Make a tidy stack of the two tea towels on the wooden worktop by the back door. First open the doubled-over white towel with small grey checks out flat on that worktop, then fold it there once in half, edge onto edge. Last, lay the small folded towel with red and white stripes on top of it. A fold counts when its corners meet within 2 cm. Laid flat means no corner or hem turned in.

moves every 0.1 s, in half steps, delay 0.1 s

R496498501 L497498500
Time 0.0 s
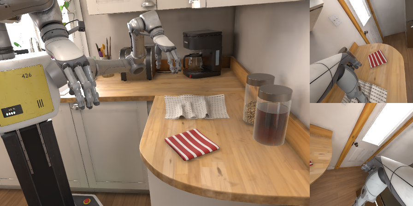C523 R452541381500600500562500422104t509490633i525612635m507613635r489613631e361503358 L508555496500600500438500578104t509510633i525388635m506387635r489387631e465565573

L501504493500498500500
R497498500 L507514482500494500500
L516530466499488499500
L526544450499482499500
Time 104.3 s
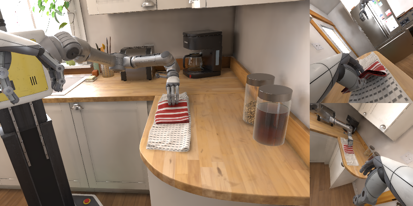C523 R432531366505600503578494562071t512507634i525595635m507595635r488595631e324489338 L514604510498590457502543590014t518455633i525425635m507425634r489427630e438563585

L500498500500502500500t496487495
L506498500500506500500t496487495
L508498500500508500500t497493498i500505499m500502500r500501500
Lt500499500i500501500m500501500r500501500
Lt500501500i500499500m500499500r500499500
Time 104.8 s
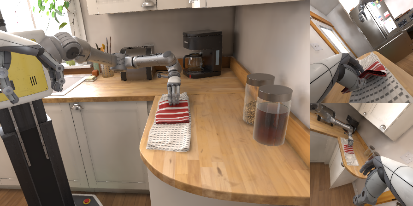C523 R432531366505600503578494562071t512507634i525595635m507595635r488595631e324489338 L516604510496590457506543590015t517457634i525425635m507425635r489427631e441563583

hold
Li500499500m500499500r500498500
Lt500501500i500498500m500498500
Lt499504500i500495500m500495500r500496500
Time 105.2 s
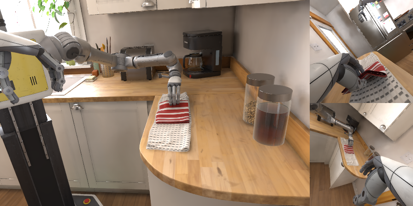C523 R431531366505600503578494562071t512507634i525595635m507595635r488595631e324489338 L515604510496590457506543590018t517458633i525423635m507423635r489425631e441563583

Lt498514500i500492500m500492500r500492500
Lt497520500i500490500m500489500r500489500
Lt497521500i500489500m500488500r500488500
Lt497517500i500489500m500489500r500489501
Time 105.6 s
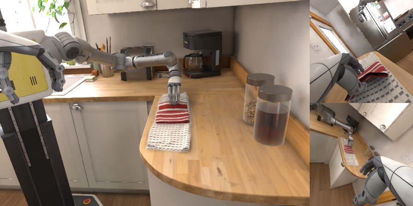C523 R432531366505600503578494562071t512507634i525595635m507595635r488595631e324489338 L516604510496590457506543590049t514477634i525412635m507411635r489413631e441563583

Li500494500m500494500
Lm500498500r500498500
Li500501500m499501500r500501500
Li500502500m499502500r500502500
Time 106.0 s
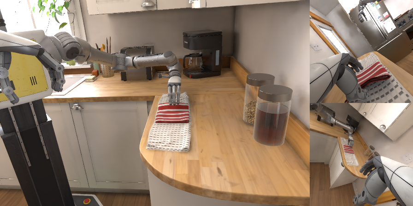C523 R432531366505600503578494562071t512507634i525595635m507595635r488595631e324489338 L516604510496590457506543590063t512487634i525407635m506407635r489409632e441563583

Li500503500m500503500r500503500
Li500503500m500503500
Li500503500m500503500
Lm500503500
L497496503504500499500
L497494509510500498500
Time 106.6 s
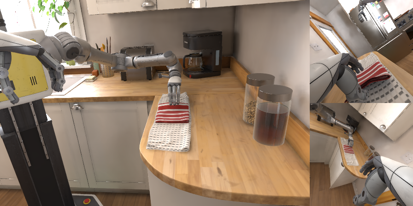C523 R432531366505600503578494562071t512507634i525595635m507595635r488595631e324489338 L516604511497591459506541591060t512487634i525411635m506411635r489410631e441563583

L496494518517500497500
L496492527525500497500
L496492533531498497500
L496496533531498497500
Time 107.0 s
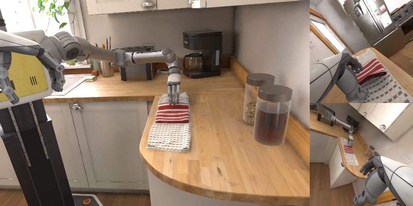C523 R431531366505600503578494562071t512507634i525595635m507595635r488595631e324489338 L515604516499597475506525597060t512487634i525411635m506411635r489410631e441554587

L498504531527500498500
L499514527518500498500
L498512523513500498500
L499490518e506480503
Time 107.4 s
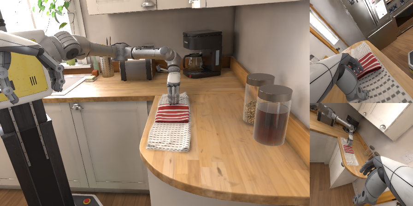C523 R432531366505600503578494562071t512507634i525595635m507595635r488595631e324489338 L516606523500599490506510599060t512487634i525411635m506411635r489410631e442548588

L496460518503498500500
L488430521503490500500
L478408520500482500500
L466402517500472500500e445496528
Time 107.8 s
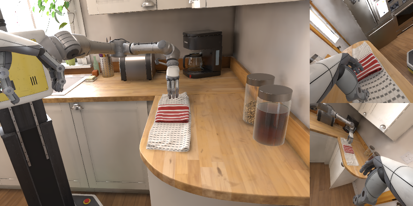C523 R432531366504600504578494562071t512507634i525595635m507595635r488595631e324489338 L514593527501600492499508600060t512487634i525411635m506411635r489410631e437541593

L459404516500466500500e439534519
L459410516499464501500e448554508
L465424513499470501500e462536505
L475444509500478500500e477516503
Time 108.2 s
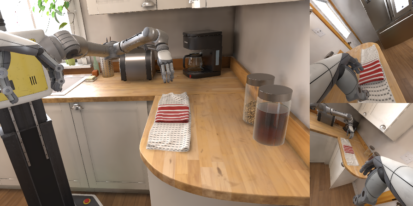C523 R431531366505600504578494562071t512507634i525595635m507595635r488595631e324489338 L505572531503600492473509596060t512487634i525411635m506411635r489410631e425549596

L483466506500486500500e493512499
hold
L496496501
hold
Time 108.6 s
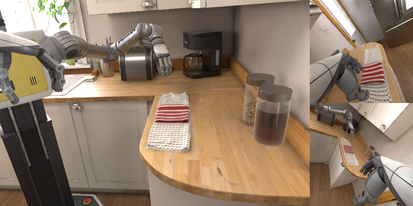C523 R432531366505600503578494562071t512507634i525595635m507595635r488595631e325489338 L504569531503600492468509595060t512487634i525411635m506411635r489410631e424551596

hold
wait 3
L496498499
hold
hold
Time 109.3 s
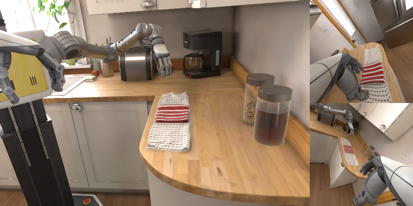C523 R432531366505600503578494562071t512507634i525595635m507595635r488595631e325489338 L504570531503600492469509595060t512487634i525411635m506411635r489410631e424551596

hold
hold
hold
hold
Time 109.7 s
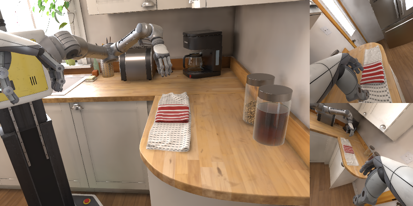C523 R431531366505600503578494562071t512507634i525595635m507595635r488595631e324489338 L504570531503600492469509595060t512487634i525411635m506411635r489410631e424551596

hold
hold
hold
hold
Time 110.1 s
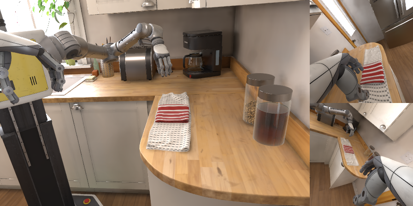C523 R431531366505600503578494562071t512507634i525595635m507595635r488595631e324489338 L504570531503600492469509595060t512487634i525411635m506411635r489410631e424551596

done
